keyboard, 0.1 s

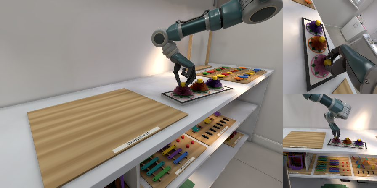R 189 185 646, 0 100 0, 99 0 -16, 16, tips 15 31 124, 25 63 125, 5 61 124, -10 43 55, -23 41 51. Base. Camera 261, -1 35 94, 100 2 0

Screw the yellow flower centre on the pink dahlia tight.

> x15
